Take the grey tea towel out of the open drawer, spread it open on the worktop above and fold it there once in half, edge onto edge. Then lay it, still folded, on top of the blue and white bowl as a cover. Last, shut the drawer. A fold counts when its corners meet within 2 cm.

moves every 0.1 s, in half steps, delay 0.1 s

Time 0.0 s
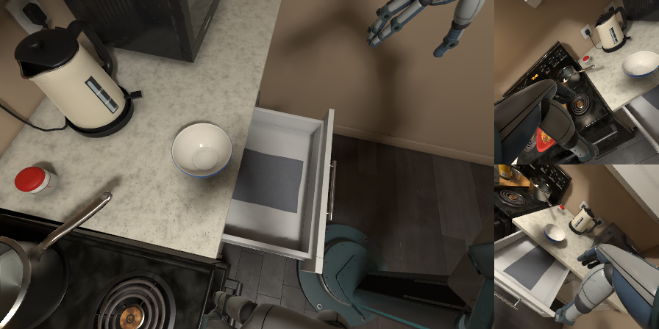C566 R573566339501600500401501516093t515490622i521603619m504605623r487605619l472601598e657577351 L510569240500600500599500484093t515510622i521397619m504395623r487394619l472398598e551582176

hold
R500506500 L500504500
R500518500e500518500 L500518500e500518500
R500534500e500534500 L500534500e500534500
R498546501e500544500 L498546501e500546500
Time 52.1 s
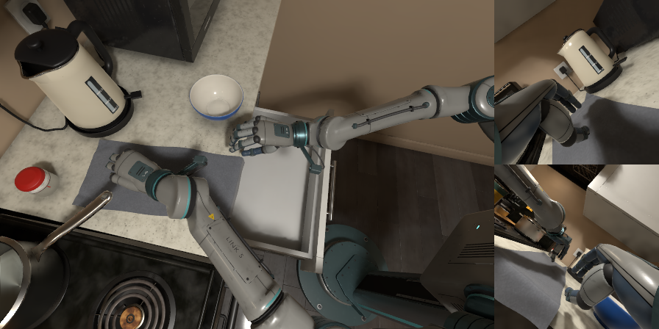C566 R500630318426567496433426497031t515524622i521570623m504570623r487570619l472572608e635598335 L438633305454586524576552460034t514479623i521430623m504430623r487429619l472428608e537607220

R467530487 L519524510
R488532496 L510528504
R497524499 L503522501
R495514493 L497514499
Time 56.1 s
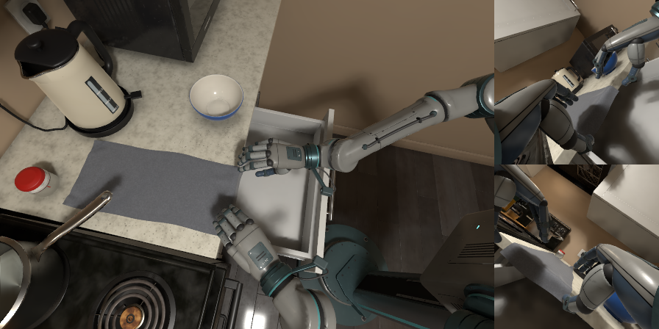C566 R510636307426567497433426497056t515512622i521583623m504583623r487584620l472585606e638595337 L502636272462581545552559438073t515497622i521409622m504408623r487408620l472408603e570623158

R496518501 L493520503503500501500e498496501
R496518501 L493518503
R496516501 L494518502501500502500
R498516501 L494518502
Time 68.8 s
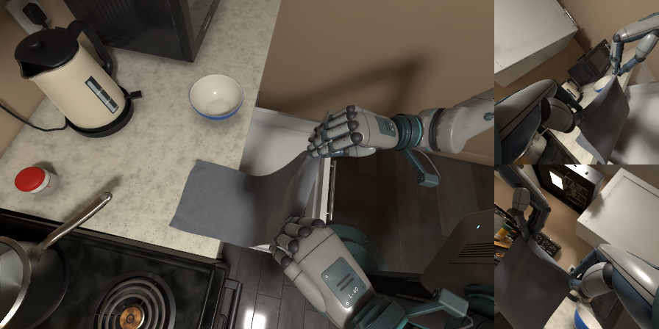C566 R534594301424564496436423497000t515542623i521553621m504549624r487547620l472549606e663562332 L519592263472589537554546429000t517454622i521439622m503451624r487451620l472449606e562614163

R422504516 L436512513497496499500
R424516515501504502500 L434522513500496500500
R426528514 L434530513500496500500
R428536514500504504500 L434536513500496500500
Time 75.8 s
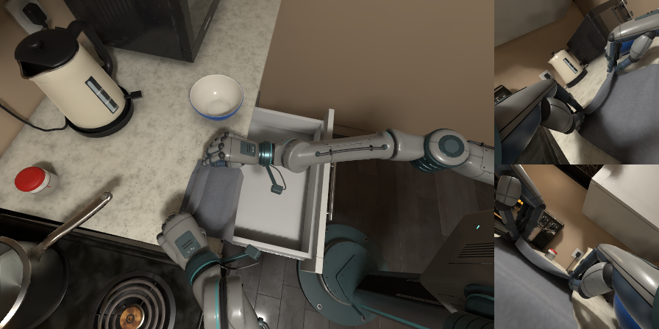C566 R482636312421562502438421502000t515542623i521553621m504549624r487547620l472549606e620617314 L471635273472590534558544432001t517457620i521438623m503444624r487444620l471442608e552613174

L500498506t498520501i500492500m501486499
L500498504t499510501r500494499l501493500
L502498506t500503500
L508500510
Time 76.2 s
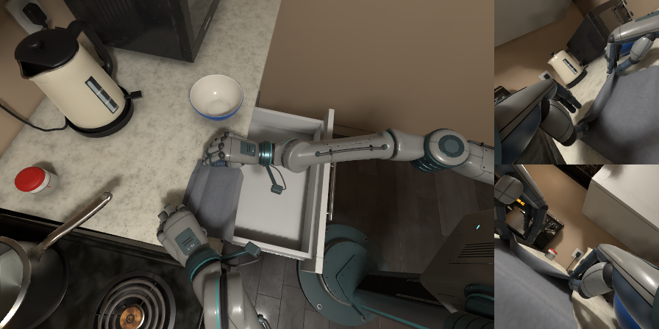C566 R482636312421562502438421502000t515542623i521553621m504549624r487547620l472549606e620617314 L471635275472590533558544432031t515476622i521430623m504430623r487430619l472428608e551613175

L516504513
L520506513
L517506510
L511504506
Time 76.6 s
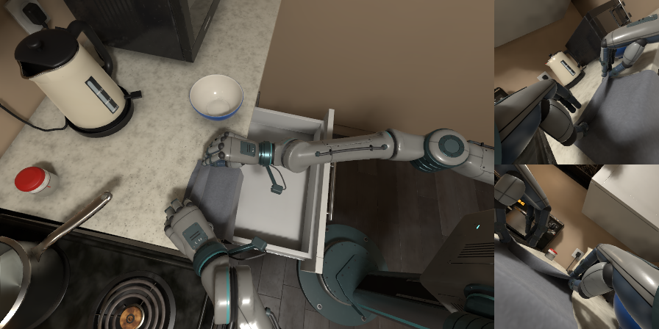C566 R482636312421562502438421502000t515542623i521553621m504549624r487547620l472549606e620617314 L474636277472590534558544432030t515475622i521430623m504430623r487430619l472428608e551613175

L506502504
hold
hold
L500500500
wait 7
R500496500 L506498510
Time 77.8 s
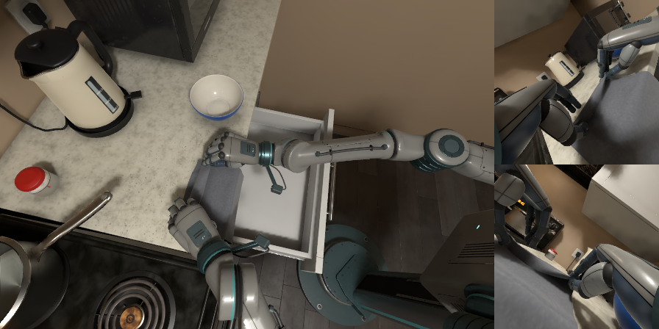C566 R482636312421562502438421502000t515542623i521553621m504549624r487547620l472549606e620617314 L475636278472590534558544432030t515475622i521430623m504430623r487430619l472428608e551613175

R500492500 L513498521
R500490500 L516496535500502500500
R500488500 L517496543500504500500
R500486500 L517500549500506500500
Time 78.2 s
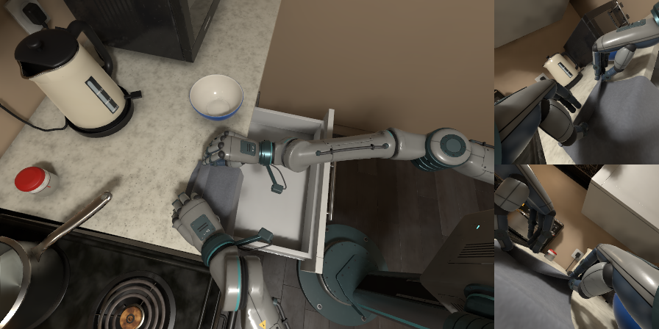C566 R482634312421562502438421502000t515542623i521553621m504549624r487547620l472549606e620615314 L478635283472590534558544431030t515475622i521430623m504430623r487430619l472428608e549613178

R500486500 L513504549500508500500
R501490502 L507504538500508500500
R500494500 L504504526500506500500
L503502514
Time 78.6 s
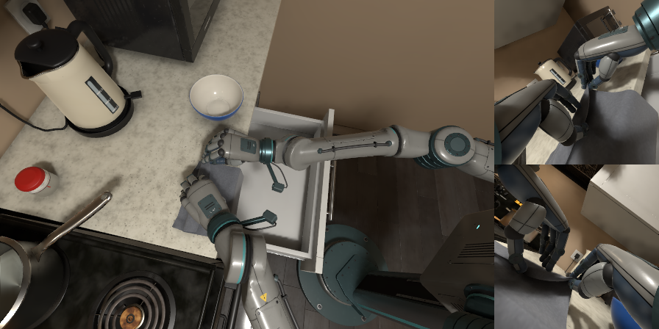C566 R482631312421562502438421502000t515542623i521553621m504549624r487547620l472549606e620613314 L480636293474590535554544428030t515475622i521430623m504430623r487430619l472428608e546612183

hold
L500500500
hold
hold
L499500507505498496500
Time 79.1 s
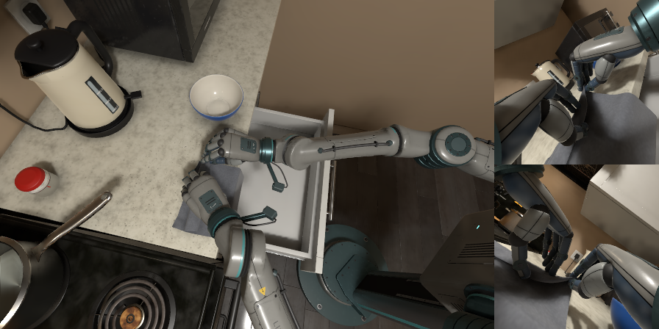C566 R482631312421562502438421502000t515542623i521553621m504549624r487547620l472549606e620613314 L481636294474590535553544428030t515475622i521430623m504430623r487430619l472428608e546612183

L499500513509496490500
L497500520511492485500e491506514
L495500526515490483500e490506517
L494500528514490486500e488504520
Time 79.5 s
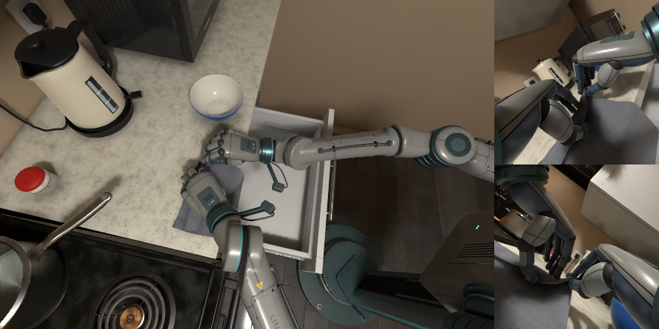C566 R482631312421562502438421502000t515542623i521553621m504549624r487547620l472549606e620613314 L480636298481589542562544435030t515475622i521430623m504430623r487430619l472428608e544613186

L491498527511492489500
L485500521508494493500
L481500512
L481500507
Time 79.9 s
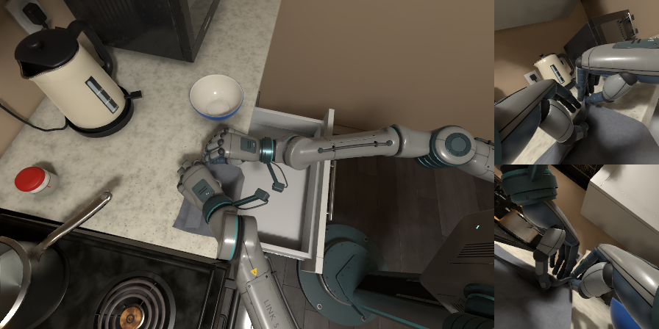C566 R482631312421562502438421502000t515542623i521553621m504549624r487547620l472549606e620613314 L477636303484587546567544440030t515475622i521430623m504430623r487430619l472428608e542613191

L486500503500500500500
L492500501
hold
hold
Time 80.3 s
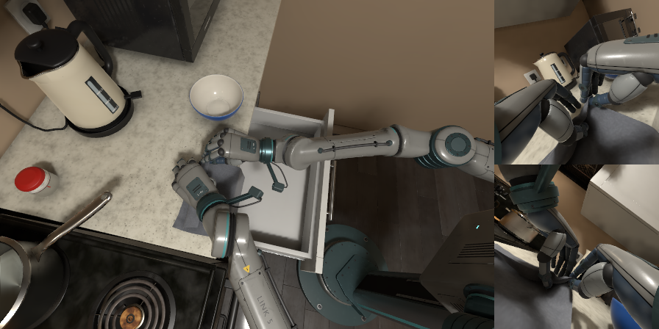C566 R482631312421562502438421502000t515542623i521553621m504549624r487547620l472549606e620613314 L475636304484587546567544440030t515475622i521430623m504430623r487430619l472428608e542613192

hold
R500498500t502520491i500490497m501493497r500501500l501500500
R500496500499500498500t501509495i500498500m500502499r500504500l498506502
R502494499t500492499i500510502m500514500r499517501l498515502
R502494499500500496500t500484499i500515502m500518499r499520500l500518502
R504494499t500481500i500514501m500515499r501514500
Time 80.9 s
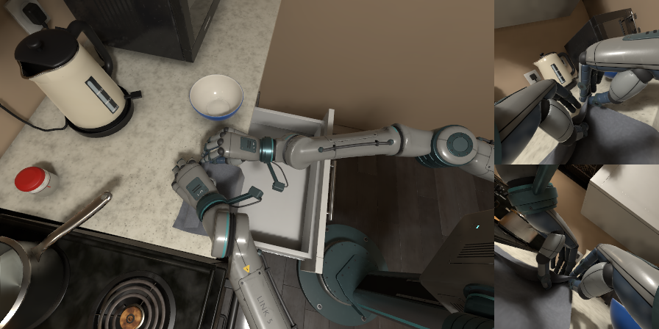C566 R482630312422562502438422502004t515539622i521559622m504558624r487558621l470560608e620610314 L475636304484587546567544440030t515475622i521430623m504430623r487430619l472428608e542613192

R509498496501500497500t500489500i500509500m500509499r501506499l501505500
R520508492i500504500r501504499l501505500e514480531
R529516491499500498500i500501500e519478538
R528524489
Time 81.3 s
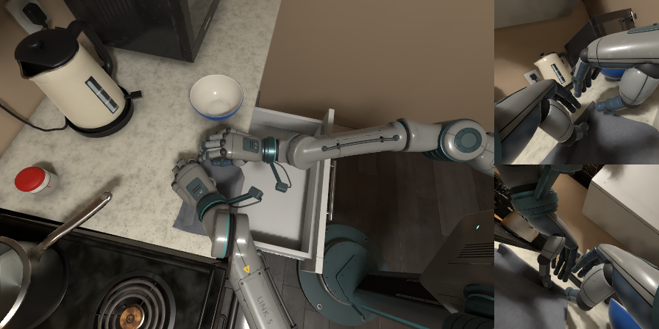C566 R485631311423564502436423502031t515525622i521571623m504570623r488569619l472570608e623606320 L475636303484587546567544440030t515475622i521430623m504430623r487430619l472428608e542613192

R520528490 L500498500
R510526494 L494494500
R505522496 L488490503
L484488502
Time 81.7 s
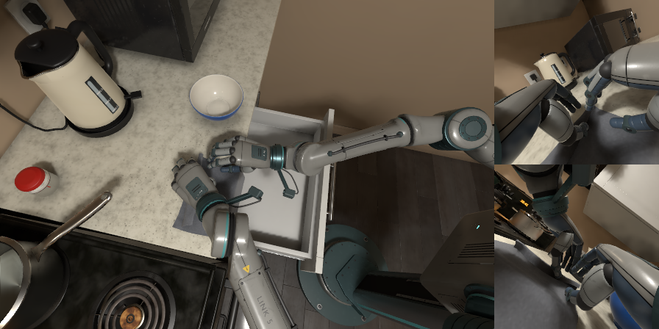C566 R489636309423564502436423502030t515525622i521570623m504570623r488570619l472572608e624606323 L474635304484587546567544440030t515475622i521430623m504430623r487430619l472428608e541612193

L479486502
L475490501
Rt500497501 L468494502
Rt500496501 L467498498
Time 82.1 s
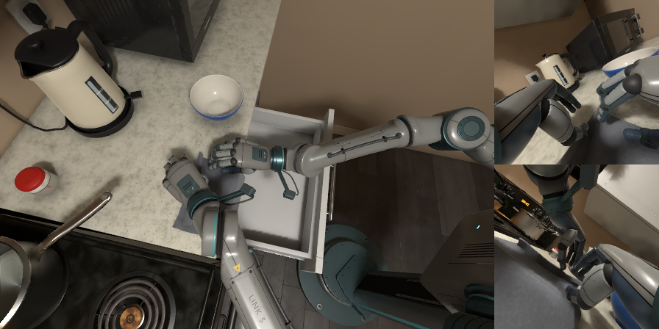C566 R489637309423564502436423502028t515527621i521570623m504570623r488570619l472572608e624606323 L470633304484587546567544440030t515475622i521430623m504430623r487430619l472428608e540612196

L467502498
Rt500495501 L466508496
Rt500495502 L467510498
L473508498
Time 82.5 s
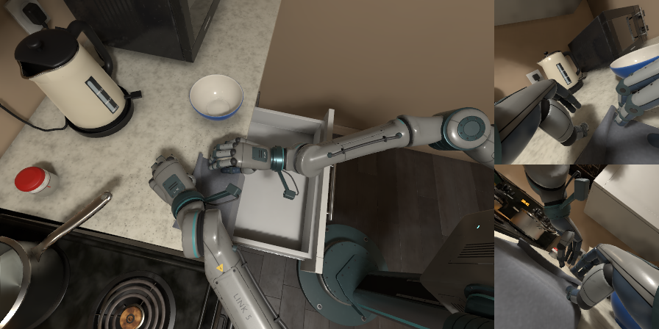C566 R489637309423564502436423502028t515527621i521570623m504570623r488570619l472572608e624606323 L463634303485587546567543440030t515475622i521430623m504430623r487430619l472428608e539612200

Rt500494502 L480506499
L489506500
Rt500493501
L500502500500498500500
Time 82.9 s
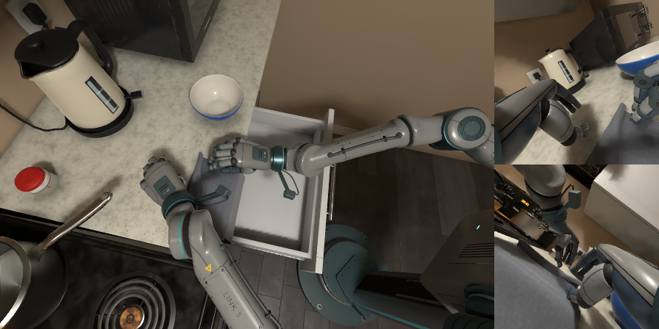C566 R489637309423564502436423502028t515527622i521570623m504570623r488570619l472572608e624606323 L459635303485587546567544440030t515475622i521430623m504430623r487430619l472428608e539612202

hold
Rt500493501
Rt500492501 L499498498
L505486491
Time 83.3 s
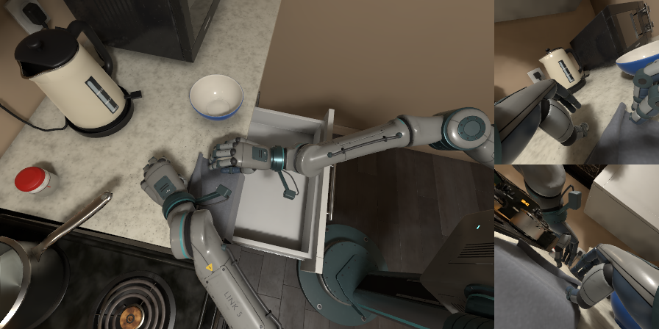C566 R489637309423564502436423502029t515527622i521570623m504570623r488570619l472572608e624606323 L459635303484587546567544440030t515475622i521430623m504430623r487430619l472428608e539612201

L516474481499500503500
Rt500491501 L534474467492502507500e514500454
L552480458487504511500
L561492454483504517500
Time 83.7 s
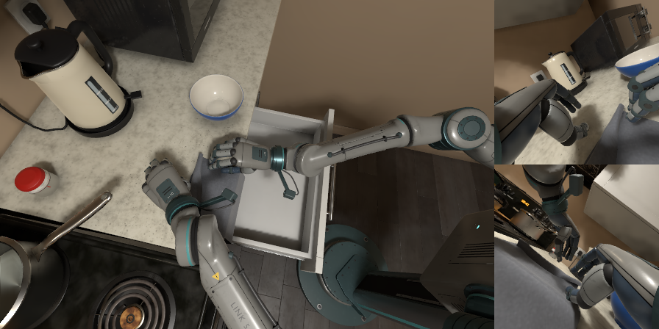C566 R489637309423564502436423502029t515526622i521570623m504570623r488570619l472572608e624606323 L465630298481588543565544438030t515475622i521430623m504430623r487430619l472428608e541612192

Rt500491501 L562504456481504518500
R500506500 L548522468486504512500
Rt500491501 L529534480491502506500
L505532491
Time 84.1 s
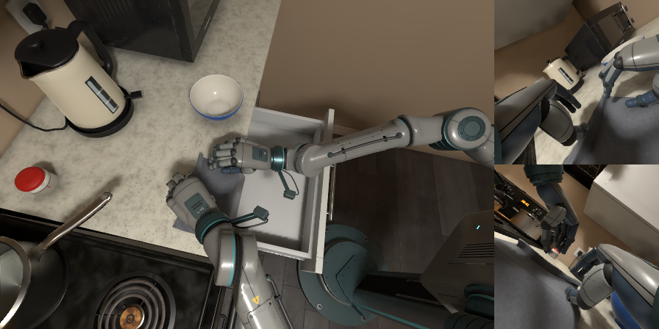C566 R489637309423564502436423502030t515526622i521570623m504570623r488570619l472572608e624606323 L476632289471590534558544432030t515475622i521430623m504430623r487430619l472428608e546612182

L488524498
L476512505
L469504508
L464502508
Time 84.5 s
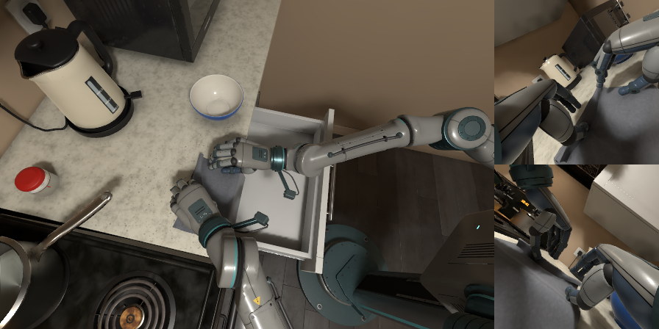C566 R489637309423564502436423502030t515526621i521570623m504570623r488570619l472572608e624606323 L473636289472590533558544432030t515475622i521430623m504430623r487430619l472428608e545613184

L462500509
Rt500490502 L464500506
L464500506
Rt499490502 L464502508
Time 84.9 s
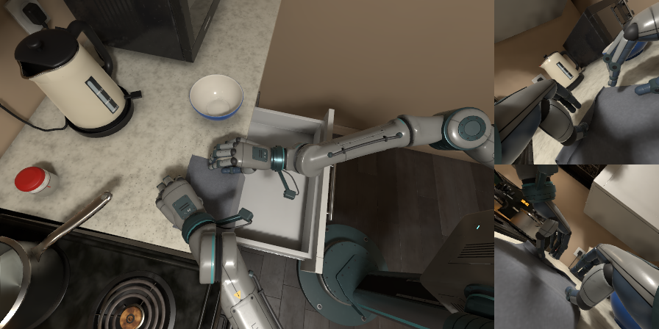C566 R489637309423564502436423502030t515526622i521570623m504570623r488570619l472572608e624606323 L466636290472590533558544431030t515475622i521430623m504430623r487430619l472428608e543612188

L464502508
L464502506
L467498504
L479484502
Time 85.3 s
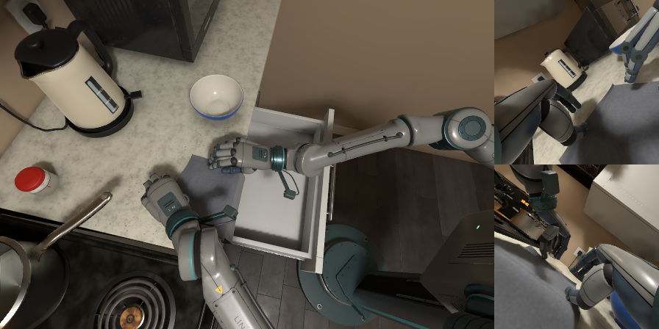C566 R489636309423564502436423502030t515525622i521570623m504570623r488570619l472572608e624606323 L458636292472590533558543431030t515475622i521430623m504430623r487430619l472428608e541612195

L495470498
Rt499490501 L517464489
L533470480
Rt499489501 L537480479
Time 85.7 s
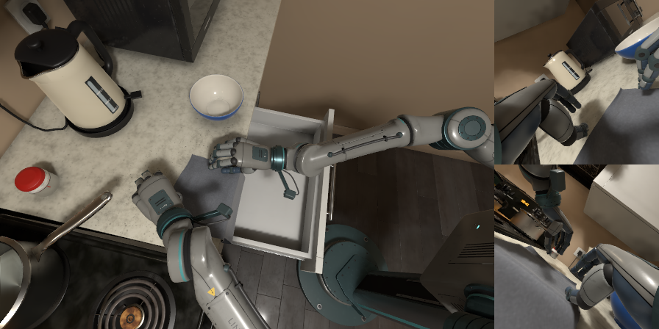C566 R489636309423564502436423502030t515525622i521570623m504570623r488570619l472572608e624606323 L459629290472590533558544432030t515475622i521430623m504430623r487430619l472428608e542610192

L532490483
L520498490
hold
Rt499490502
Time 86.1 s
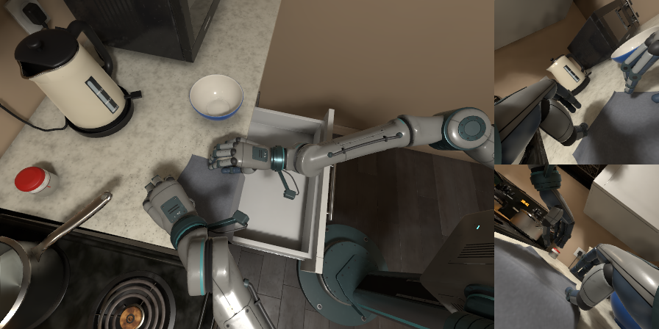C566 R489636309423564502436423502030t515525622i521570623m504570623r488570619l472572608e624606323 L465627287471590533558544432030t515475622i521430623m504430623r487430619l472428608e544611187

hold
L501502504
L511508511
Rt499489502 L524516518
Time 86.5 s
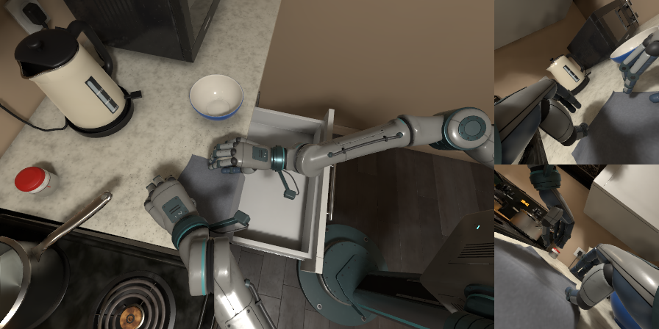C566 R489636309423564502436423502030t515525622i521570623m504570623r488570619l472572608e624606323 L466628288472590533558544432030t515475622i521430623m504430623r487430619l472428608e544611187

L536528526
L540536529
L528538521
L514536509
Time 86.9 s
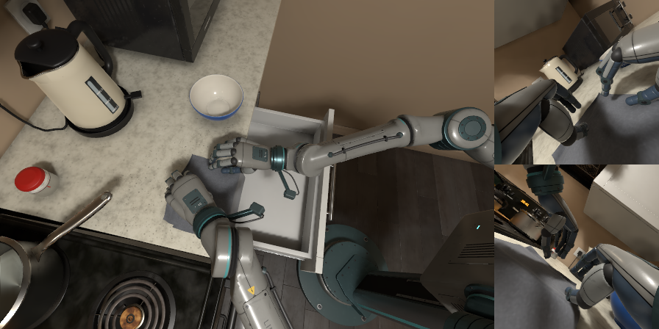C566 R490636309423564502436423502030t515525622i521570623m504570623r488570619l472572608e624606323 L474634293471590533558544432030t515475622i521430623m504430623r487430619l472428608e544612186

R496508500t499489501 L503528503
R493508499 L496518501
R485508495 L487510499
R477508492 L478508494
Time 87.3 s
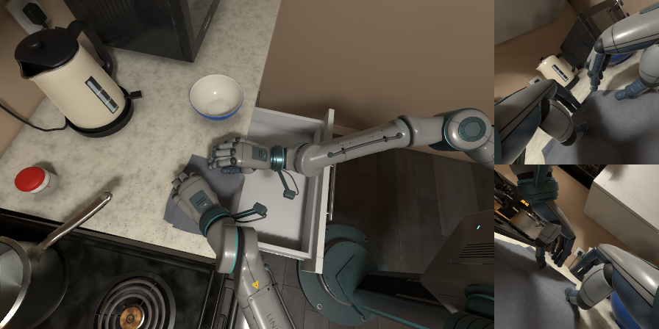C566 R489636309423564502436423502032t515524622i521570623m504570623r488570619l472572608e623607321 L474638293471590533558544432029t516474621i521430623m504430623r487430619l472428608e544612186

R472510490t499491501 L471506492t499501501
R474510489 L471506492t499502501e496506506
R479508491t500492501 L476504494e497506503
R484508493 L483504496t498503501e497504503
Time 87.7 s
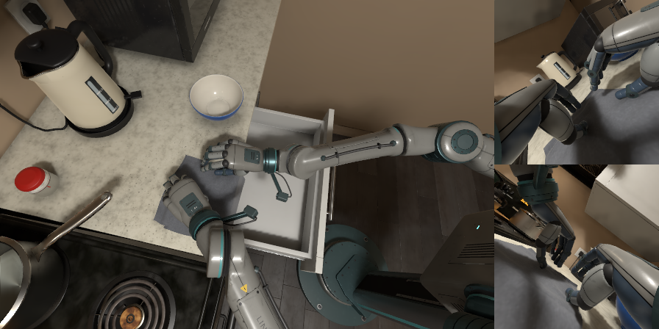C566 R484636307424564502436424502031t514524622i521570623m504570623r488570619l472572608e620610315 L469638292472590533558544432028t516473622i521430623m504430623r487430619l472428608e544613187

R490508496 L488506498t498504501
Rt501492501 Lt498504501
Lt498505501
hold
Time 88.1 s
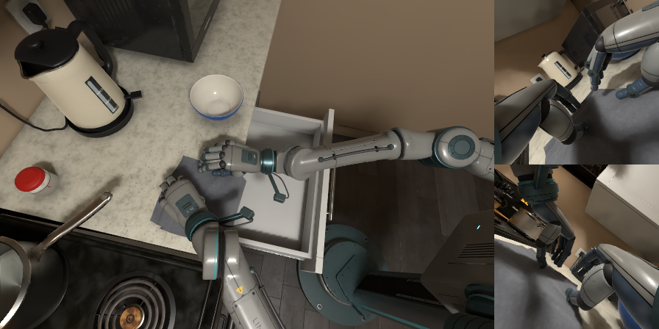C566 R483636307423564502436423502031t514524622i521570623m504570623r488570619l472572608e620611314 L468638291472590533558544432028t516473622i521430623m504430623r487430619l472428608e543613188

R497506497 Lt498506501
R497498497t502493501
R501486497 L496506500t498507501
R514474499 L496506500
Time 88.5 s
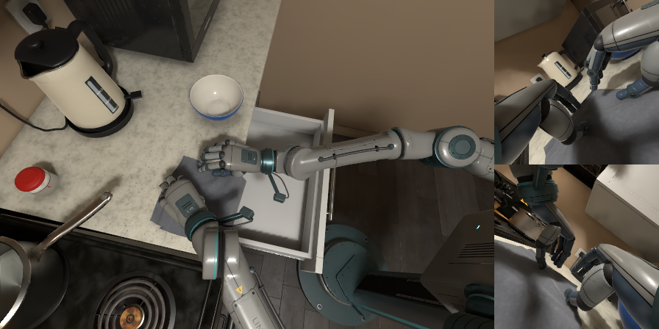C566 R483636307424564502436423502035t515521622i521570623m504570623r488570619l472572608e620611314 L468638291472590534558544432028t515473622i521430623m504430623r487430619l472428608e543613188

R532466504t500501500 L494506500
R557474507t499506499 L488506503t498507501
R576486506t499507499 L478506504
R585494507499498498500e561444566 L473506507
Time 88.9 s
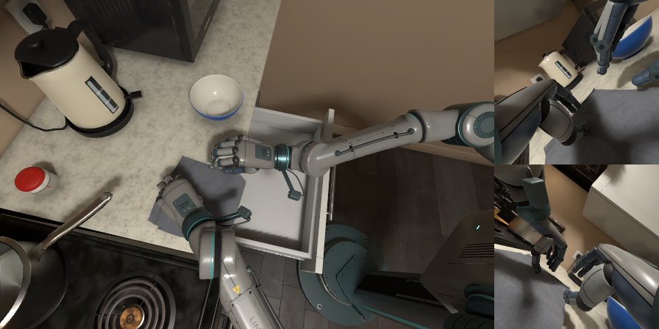C566 R495629307423564502436423502033t515523622i521570623m504570623r488570619l472572608e628595325 L466638292472590533558544432031t515475622i521430623m504430623r487430619l472428608e543613189

R586498505501496497500e564458563 L470508506
R583504503500494496500 L474506506
R581508502500492494500 L480504504
R567508501500490494500 L486490501t498505502
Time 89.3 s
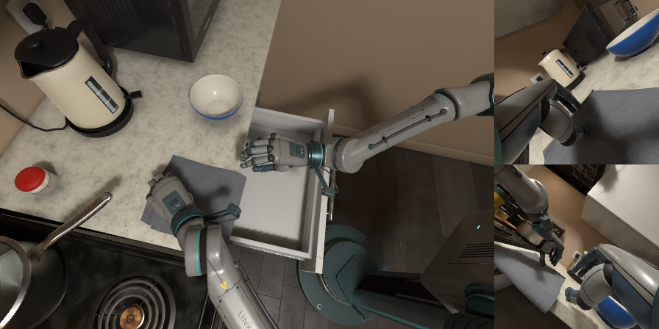C566 R514629308425566500434425499031t515525622i521570623m504570623r488570619l472572608e642587337 L461638293472590533558543431031t515476622i521430623m504430623r487430619l472428608e541612193

R547508499 L490476502499498503500t498504502
R523504499499496498500 L488470503498492505500t500500501
L484474502494486507500t501496499
L478484504491478510500t502495498
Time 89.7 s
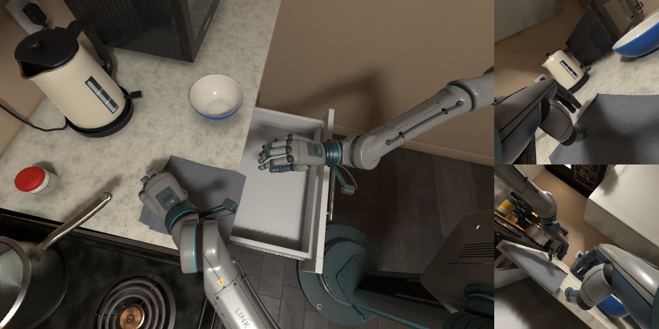C566 R521630307426567497433426497031t515525622i521570623m504570623r488570619l472572608e647586341 L458632293468590529561544434034t514479623i521430623m504430623r487430619l472428608e540611196

L474494506488472513500
L474498504486470514500
L475498503486470514500
L480496504490476513500e491506532
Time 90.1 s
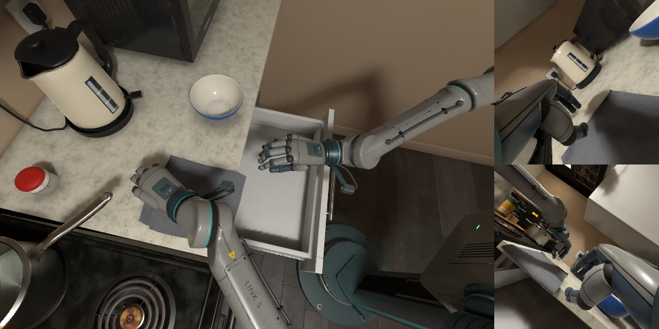C566 R521630307426567497433426497031t515525622i521570623m504570623r488570619l472572608e647586341 L451631293454588513570544444030t515475622i521430623m504430623r487430619l472428608e539609202

L484498502493484509500e494506524
hold
L498498501499496503500
L500500500500498500500
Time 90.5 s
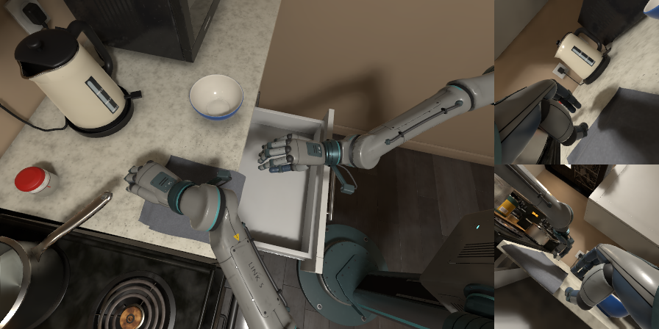C566 R520630307426567497433426497031t515525622i521570623m504570623r488570619l472572608e647586341 L449631293450586506572546448030t515475622i521430623m504430623r487430619l472428608e538610205

hold
hold
L489504500498498501500
L480508497498496501500
